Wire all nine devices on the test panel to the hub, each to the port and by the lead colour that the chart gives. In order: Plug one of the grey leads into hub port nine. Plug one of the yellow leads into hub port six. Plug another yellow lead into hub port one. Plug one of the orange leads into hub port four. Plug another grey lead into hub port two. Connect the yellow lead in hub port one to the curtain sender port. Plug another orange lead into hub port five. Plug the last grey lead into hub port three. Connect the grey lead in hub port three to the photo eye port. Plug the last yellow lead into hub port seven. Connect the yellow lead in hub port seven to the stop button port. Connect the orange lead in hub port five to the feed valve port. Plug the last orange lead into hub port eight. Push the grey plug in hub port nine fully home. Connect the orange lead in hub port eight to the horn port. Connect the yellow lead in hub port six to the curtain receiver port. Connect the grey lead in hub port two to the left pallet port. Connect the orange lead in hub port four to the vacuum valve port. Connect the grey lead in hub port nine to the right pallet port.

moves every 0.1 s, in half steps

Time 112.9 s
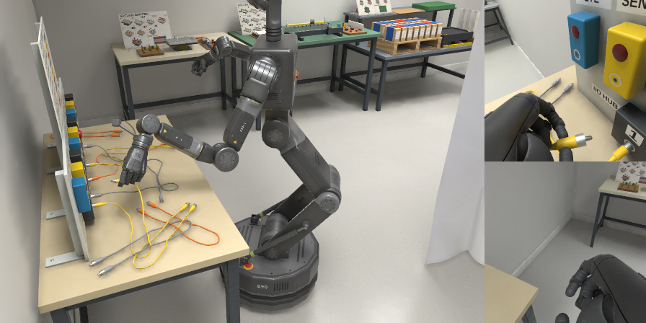C529 R436664773452583472451500587012t517528606i517566608m506544574r490540566l479539560e529654809 L392688552454588491481500598001t516466606i520443608m507455563r490457556l478458551e478688596

L464462457501450494500
L451462454499458496500t503485492i502514492
L453474463499474498500t503484491i503515491
L460486475t503483490i503516490
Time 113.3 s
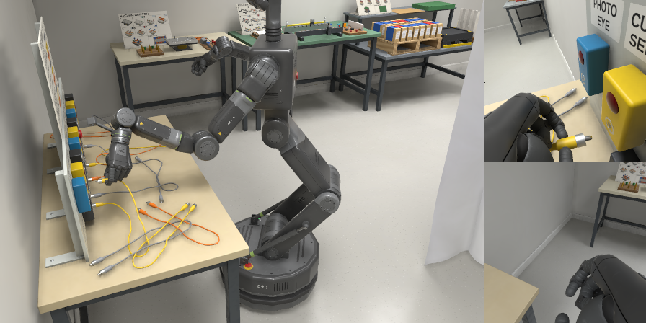C529 R436664773452583472451500587012t517528606i517566608m506544574r490540566l479539560e529654809 L384683543459589480457501591001t516466606i519443608m507455563r490457556l478458551e461676597

L479494488
L492496496
Lt503485492i502514492
Lt502490495i501510495m500500499r500499499
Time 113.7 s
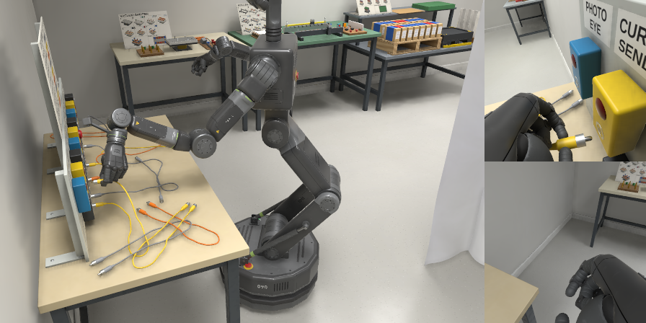C529 R436664773452583472451500587012t517528606i517566608m506544574r490540566l479539560e529654809 L381682542459589480457501590001t516466606i519443608m507455563r490457556l478458551e458673597

L503498500t502493496i501507496
Li501508496
L500496500500498497500
L496492498504490492500m500500501
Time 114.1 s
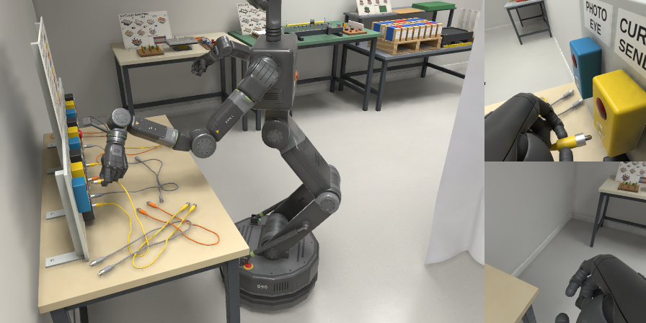C529 R436664772452583472451500587012t517528606i517566608m506544574r490540566l479539560e529654809 L381682542461590480456501590002t516466606i518443608m507455562r490457555l478458551e458673597

L491490494505486489500
L490492493504488492500
L491496494
L490496497500498497500
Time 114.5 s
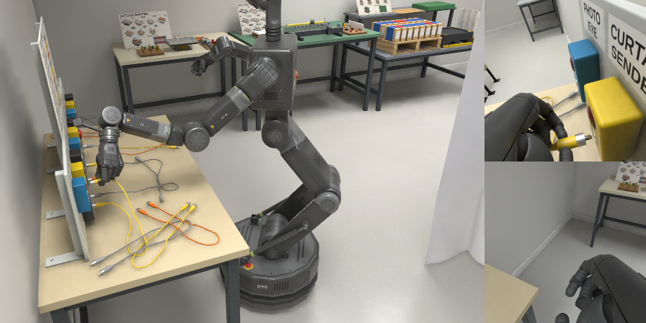C529 R436664773452583472451500587012t517528606i517566608m506544574r490540566l479539560e529654809 L379681540467592480450501587002t516466606i518443608m507455563r490457555l478458551e453666597

L490498497
L492496496500500503500
L495498496499502506500
L495498496498504507500t502491495i502510494
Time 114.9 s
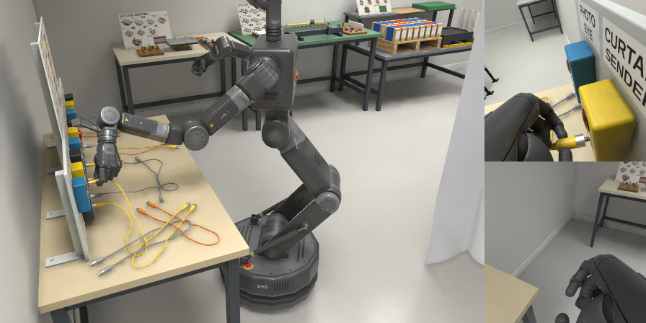C529 R436664773452583472451500587012t517528606i517566608m506544574r490540566l479539560e529654809 L378681540465591479450501587002t515466606i518443608m507455563r490457555l478458551e452665597

L493498498498506507500t502489495i502512493
L492498499498506507500t503488494i503513492
L492500499498504507500t503486492i503515491
L490500500498504507500t504485491i503516490
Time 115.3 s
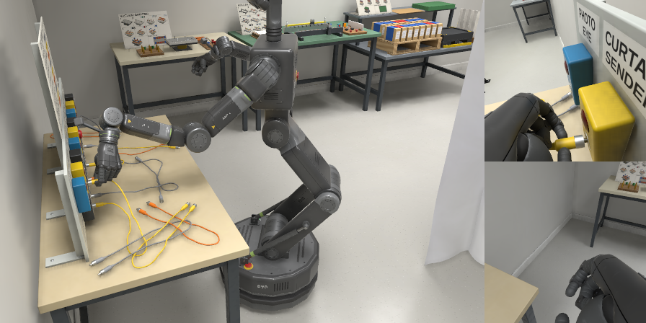C529 R436664773452583472451500587012t517528606i517566608m506544574r490540566l479539560e529654809 L377681539461589478453500588001t514466606i519443607m507455563r490457555l478458551e453667597

L489500498496506505500t504484491
L487500499496506505500i503516490
L487498499
L484498499500502503500
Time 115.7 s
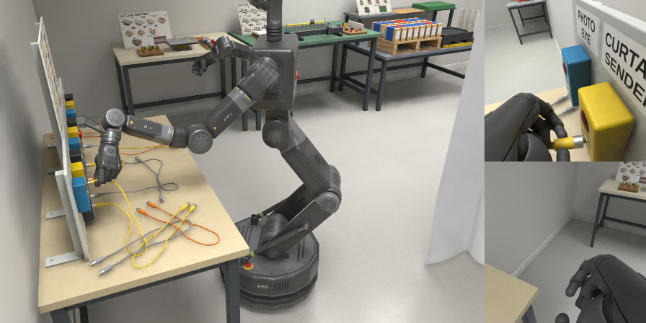C529 R436664773451583472451500587012t517528606i517566608m506544574r490540566l479539560e529654809 L377681539458588478455501589001t513465605i518443607m507455563r490457555l478458551e455669596

hold
L484500499
L484500499
hold
hold
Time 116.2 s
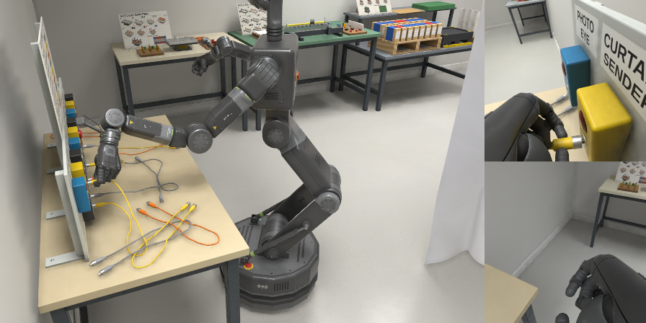C529 R436664773451583472451500587012t517528606i517566608m506544574r490540566l479539560e529654809 L376681539457588478455501589001t512465605i518443607m507455563r490457555l478458551e454668596

Lt508484491i504517490
L484502502t508483491i504518489
hold
L482502503
L487502502
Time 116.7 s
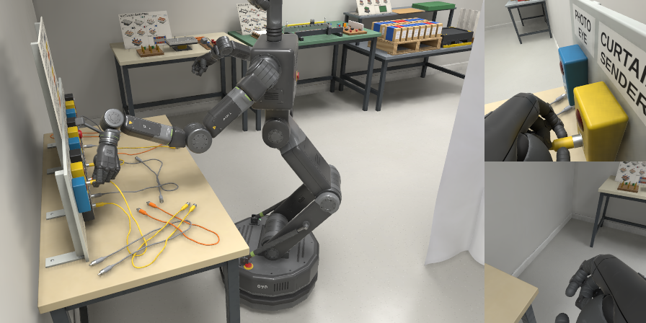C529 R436664773452583472451500587012t517528606i517566608m506544574r490540566l479539560e529654809 L375681539457588478455501589001t513465605i518443607m507455563r490457555l478458551e454668597

hold
L488500501
hold
hold
hold
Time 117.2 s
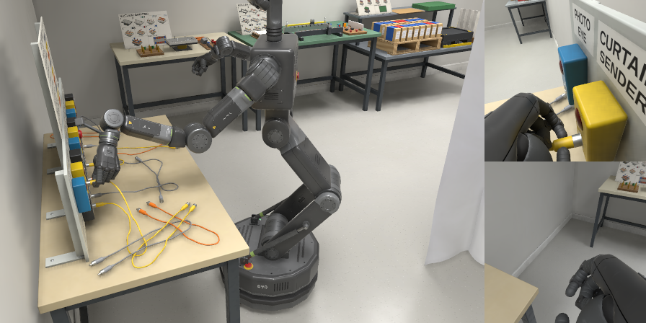C529 R436664773451583472451500587012t517528606i517566608m506544574r490540566l479539560e529654809 L375681539457588478455501589001t514465605i518443607m507455563r490457555l478458551e454668597

L494500502
L498500504
L502500503
L505500504t504487493i503514492
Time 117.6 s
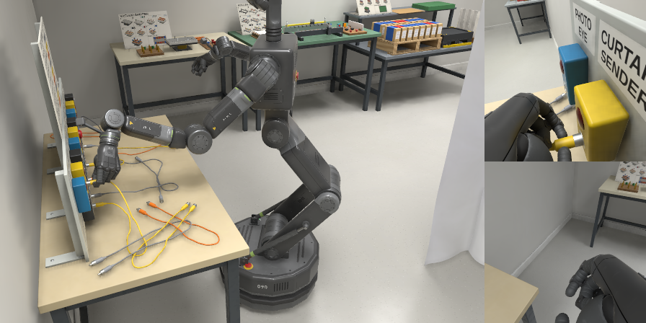C529 R436664772452583472451500587012t517528606i517566608m506544574r490540566l479539560e529654809 L376682539457587478455501589001t515465606i518443607m507455563r490457555l478458551e455669597

L502500503t501495498i501505498
L500500503t499500500i500500501
L500498503t499501500i500499500
L501494502t500502499i500499499
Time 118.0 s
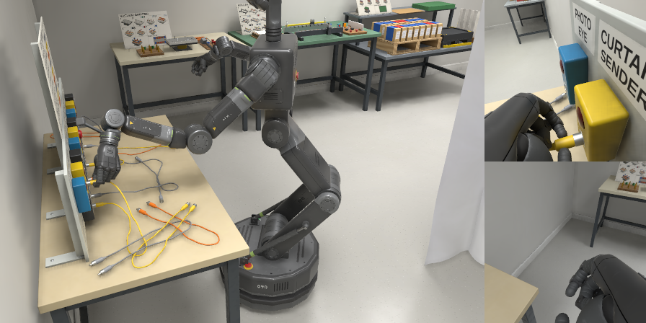C529 R436664773452583472451500587012t517528606i517566608m506544574r490540566l479539560e529654809 L376682539457588478455501590004t514466606i518440609m507455563r490457555l478458551e455669597

L511478505t500503500i500499499
L529458509500502500500t500506501i499494499m500501502r500501501l500501501e512510489
L562450514498508501500t501505501i499494500m500501506r500503503e537532483
L595456515500516503500t502503500m500502507r500501505l500502505e565554477
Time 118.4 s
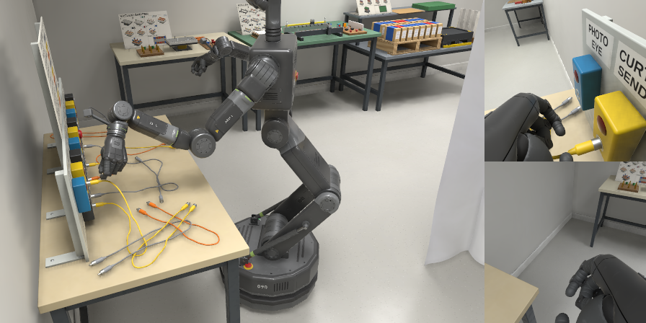C529 R436664773452583472451500587012t517528606i517566608m506544574r490540566l479539560e529654809 L381675541456587479458501591011t514472607i518435608m507456565r490458557l478459552e458672595

L619478507501532504500m500501507r500501504l501501504
L631498496501548504500t502500500m500500505r500501507l501502504
L639510493499558506500m500499504r500501505l501501504
L637512494499560506500r500500504l500500504
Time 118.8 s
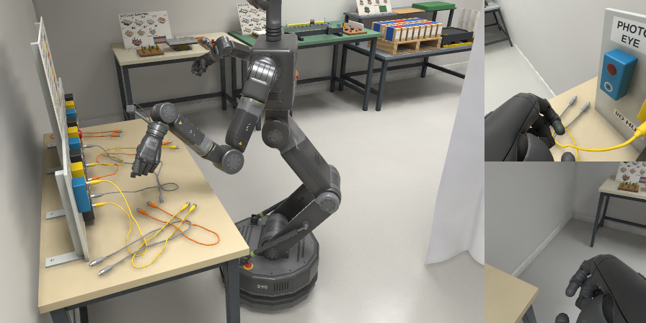C529 R436664772452583472451500587012t517528606i517566608m506544574r490540566l479539560e529654809 L410674543448585496492500600012t517472606i517434608m507457573r490460564l479461558e482687590

L633512499499558506500r500500502l500500502e642544491
L633508502499558506500
L625508505501550504500
L618510506502542503500
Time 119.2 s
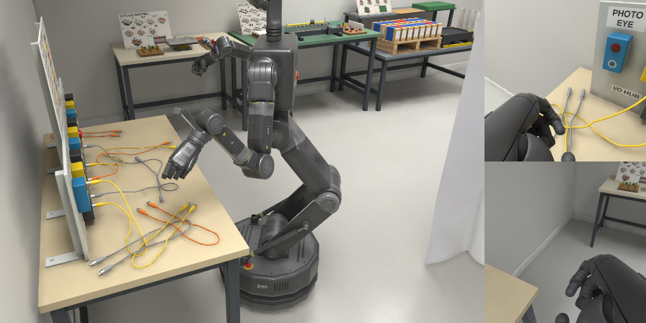C529 R436664772452583472451500587012t517528606i517566608m506544574r490540566l479539560e529654809 L438676544447583516530501595012t517472606i517434608m507456574r490460566l479461559e510695591

L594510503501526502500
L567508501501512502500
L534506500
L510504500502502499500
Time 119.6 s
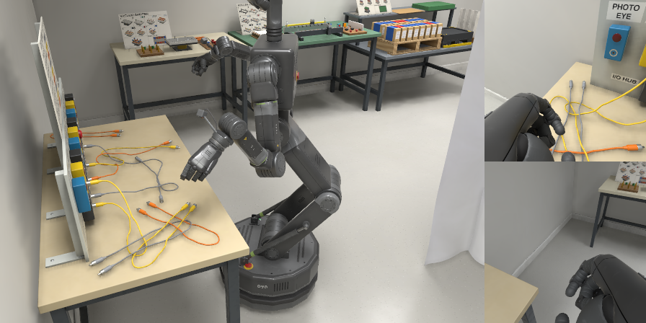C529 R436664773452583472451500587012t517528606i517566608m506544574r490540566l479539560e529654809 L450677545448583521538501592012t517472606i517434608m507456574r490460566l479461559e522696595

hold
hold
hold
hold
L496500501
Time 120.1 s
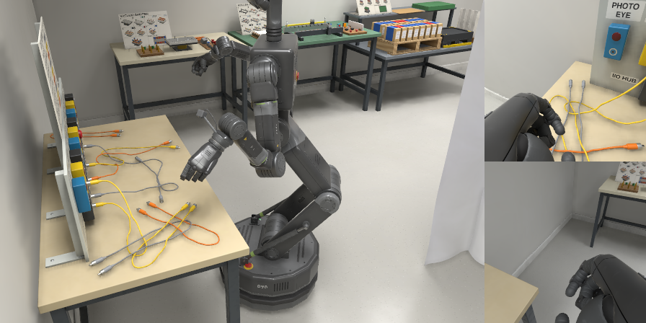C529 R436664772451583472451500587012t517528606i517566608m506544574r490540566l479539560e529654809 L450677545448583522539500592012t517472606i517434608m507456574r490460566l479461559e522696594

L494500499
hold
hold
hold
B500503495
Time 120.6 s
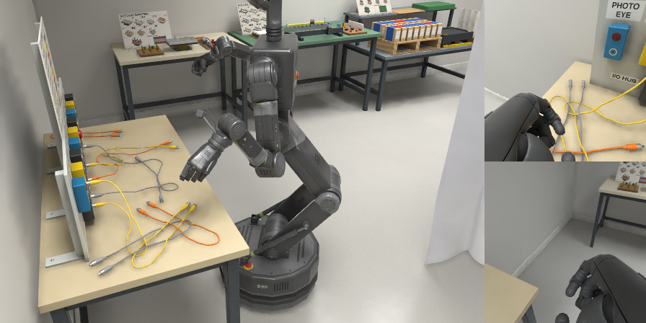C529 R436664772452583472451500587012t517528606i517566608m506544574r490540566l479539560e529654809 L450678545448583522539500592012t517472606i517434608m507456574r490460566l479461559e521696594

B502511482
B504522465
B506533448
B507540439
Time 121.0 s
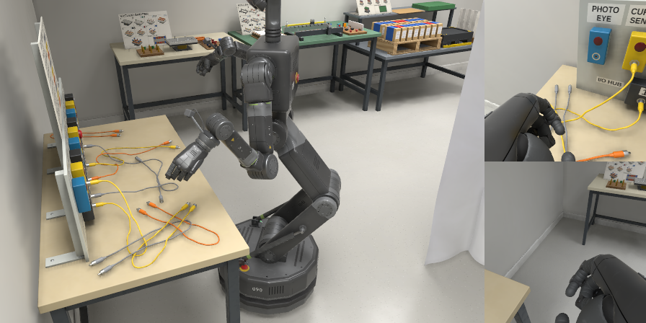C529 R442664774449583476459500591012t517528606i517566608m506544574r490540566l479539560e538654801 L435677545450583526546500589012t517472606i517434608m507456574r490460566l479461559e511696588

B507542435
B507539438
B506532449
B504522466
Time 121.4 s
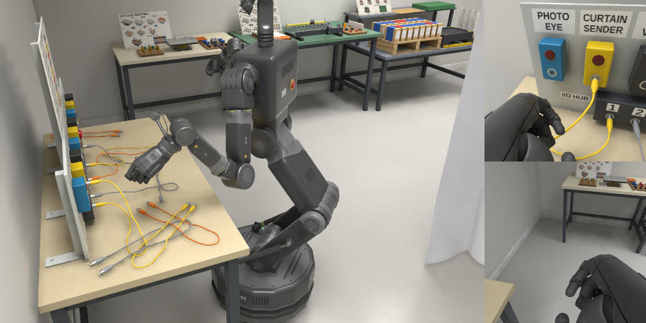C529 R453663770446583486475500597012t517528606i517566608m506544574r490540566l479539560e553654782 L407678547456583535561500579012t517472606i517434608m507456574r490460566l479461559e489696577

B501509485
hold
hold
hold
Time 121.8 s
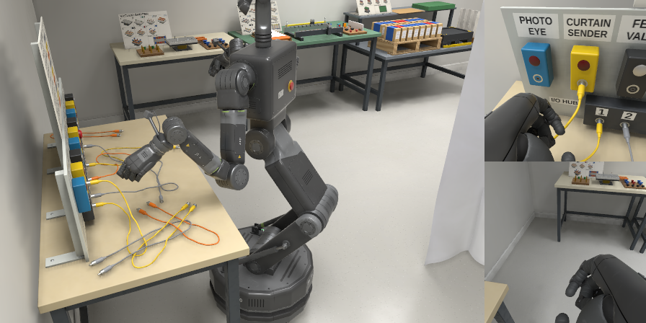C529 R456664771446583487478500597012t517528606i517566608m506544574r490540566l479539560e556653779 L403677549456583535563500577012t517472606i517434608m507456574r490460566l479461559e486696576

hold
hold
hold
hold
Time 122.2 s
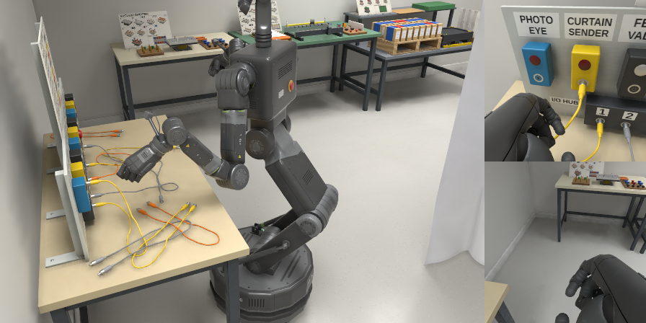C529 R455664771446583487478500597012t517528606i517566608m506544574r490540566l479539560e555654779 L403678548457583536563500577012t517472606i517434608m507456574r490460566l479461559e486696576

hold
hold
hold
L508524504
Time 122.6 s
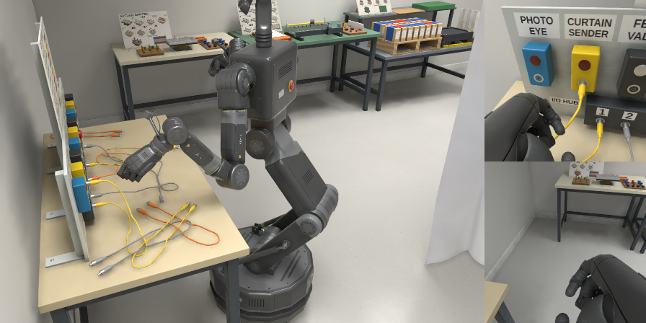C529 R455664771446583487478500597012t517528606i517566608m506544574r490540566l479539560e555654779 L403677549456583535563500577012t517472606i517434608m507456574r490460566l479461559e486696576

L520552507
L533584511
L537606513500498500500
L529620513
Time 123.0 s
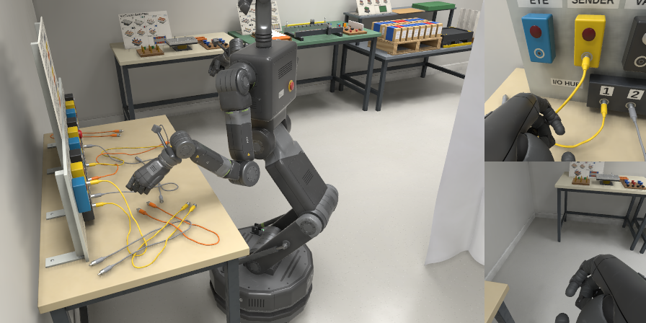C529 R455664771446583487478500597012t517528606i517566608m506544574r490540566l479539560e555654779 L409693550456583536563500578012t517472606i517434608m507456574r490460566l479461559e498700588

L517614513499498498500e573496553
L503592510e563488516
L498564507e546488496
L494532505e524494495
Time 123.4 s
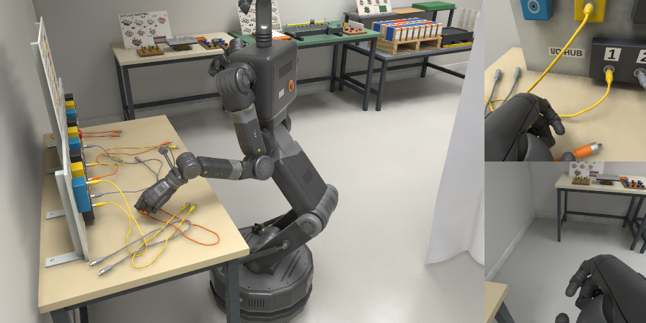C529 R455664771446583487478500597012t517528606i517566608m506544574r490540566l479539560e555654779 L411711553457583535562500578012t517472606i517434608m507456574r490460566l479461559e510698595

Le509498499
hold
L498500501
L497502500
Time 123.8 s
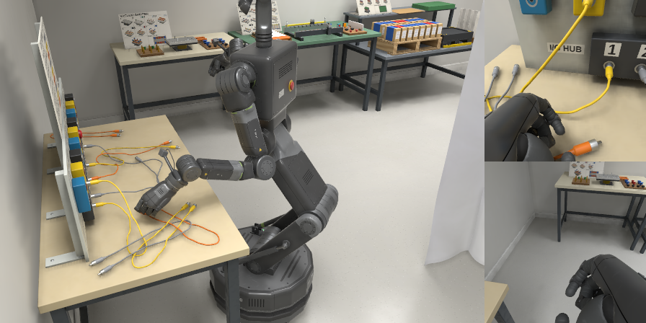C529 R455664771446583487478500597012t517528606i517566608m506544574r490540566l479539560e555654779 L411714553457583535562500578012t517472606i517434608m507456574r490460566l479461559e511698594

L488508504500498500500e504498492
L477516509e505496484
L475526510e507496480
L478530511e507496482
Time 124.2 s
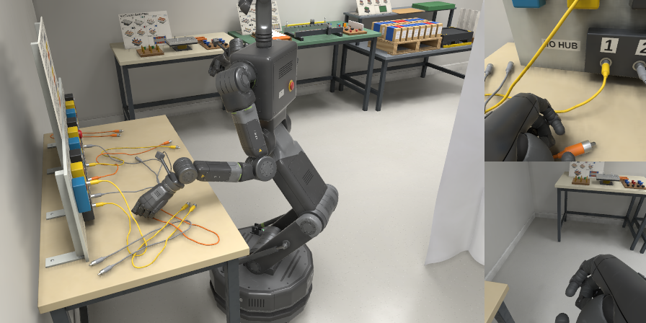C529 R455664771446583487478500597012t517528606i517566608m506544574r490540566l479539560e555654779 L407718555456583534562500579012t517472606i517434608m507456574r490460566l479461559e512697592

L484530509e504498492
L489526505
L494520502
L498512501
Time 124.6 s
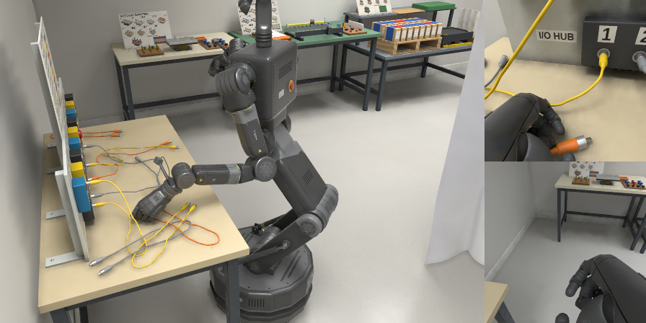C529 R455664771446583487478500597012t517528606i517566608m506544574r490540566l479539560e555654779 L405723555456583534562500579012t517472606i517434608m507456574r490460566l479461559e512697591

L500506500
L500504500
Lt500497500i500503500
Lt500495500i500505500
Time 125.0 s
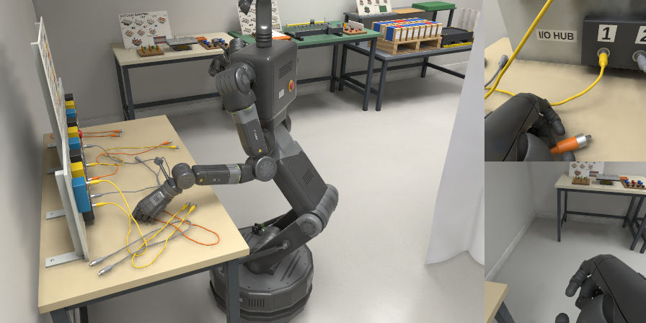C529 R455664771446583487478500597012t517528606i517566608m506544574r490540566l479539560e555654779 L405723555456583534562500579011t517472606i517434608m507456574r490460566l479461559e512697591

Li501505500
Li501505500
Li501505500
Lt500502500i501505500
